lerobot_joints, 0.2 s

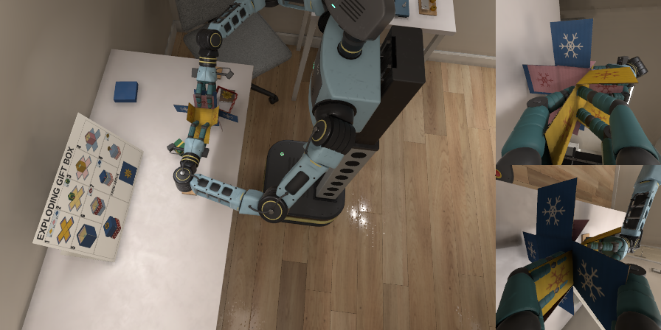R joints 66 34 -76 95 101 -51 -43, 475 50 979, -1 76 -65, -1 65 76, 23, tips 19 -23 127, 19 16 125, -19 16 125, -19 -23 127. L joints 28 38 -33 76 -52 79 -92, 478 117 952, -8 -99 -15, 0 -15 99, 0, tips 19 6 128, 19 -6 130, -19 -7 132, -19 4 129. Torso joints 730. Base. Camera 270 706 2118, 2 -37 -93, -99 -12 2
{"right_j1.pos": 65.8, "right_j2.pos": 33.6, "right_j3.pos": -76.2, "right_j4.pos": 95.3, "right_j5.pos": 101.1, "right_j6.pos": -51.3, "right_j7.pos": -42.8, "right_grip.pos": 20, "right_thumb_x.pos": 18.8, "right_thumb_y.pos": -23.2, "right_thumb_z.pos": 127.2, "right_index_x.pos": 18.6, "right_index_y.pos": 15.7, "right_index_z.pos": 124.6, "right_middle_x.pos": -18.6, "right_middle_y.pos": 16.0, "right_middle_z.pos": 124.7, "right_ring_x.pos": -18.6, "right_ring_y.pos": -23.2, "right_ring_z.pos": 127.4, "left_j1.pos": 27.7, "left_j2.pos": 38.0, "left_j3.pos": -32.6, "left_j4.pos": 75.5, "left_j5.pos": -52.5, "left_j6.pos": 79.0, "left_j7.pos": -92.4, "left_grip.pos": 0, "left_thumb_x.pos": 18.6, "left_thumb_y.pos": 5.7, "left_thumb_z.pos": 128.4, "left_index_x.pos": 18.6, "left_index_y.pos": -6.4, "left_index_z.pos": 129.7, "left_middle_x.pos": -18.6, "left_middle_y.pos": -6.5, "left_middle_z.pos": 131.9, "left_ring_x.pos": -18.6, "left_ring_y.pos": 4.4, "left_ring_z.pos": 129.0, "t1.pos": 729.8, "forward.pos": 0.0, "left.pos": 0.0, "turn_left.pos": 0.0}

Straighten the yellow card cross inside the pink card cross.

{"right_j1.pos": 66.2, "right_j2.pos": 33.6, "right_j3.pos": -76.8, "right_j4.pos": 95.3, "right_j5.pos": 100.2, "right_j6.pos": -51.7, "right_j7.pos": -41.9, "right_grip.pos": 7, "right_thumb_x.pos": 18.8, "right_thumb_y.pos": 3.7, "right_thumb_z.pos": 117.3, "right_index_x.pos": 18.6, "right_index_y.pos": -12.8, "right_index_z.pos": 112.3, "right_middle_x.pos": -18.6, "right_middle_y.pos": -13.0, "right_middle_z.pos": 112.6, "right_ring_x.pos": -18.6, "right_ring_y.pos": 14.8, "right_ring_z.pos": 108.4, "left_j1.pos": 27.8, "left_j2.pos": 38.2, "left_j3.pos": -32.6, "left_j4.pos": 75.7, "left_j5.pos": -52.3, "left_j6.pos": 79.2, "left_j7.pos": -92.3, "left_grip.pos": 0, "left_thumb_x.pos": 18.6, "left_thumb_y.pos": -1.8, "left_thumb_z.pos": 124.8, "left_index_x.pos": 18.6, "left_index_y.pos": 12.6, "left_index_z.pos": 117.7, "left_middle_x.pos": -18.6, "left_middle_y.pos": 18.3, "left_middle_z.pos": 116.0, "left_ring_x.pos": -18.6, "left_ring_y.pos": -8.6, "left_ring_z.pos": 122.0, "t1.pos": 729.8, "forward.pos": 0.0, "left.pos": 0.0, "turn_left.pos": 0.0}
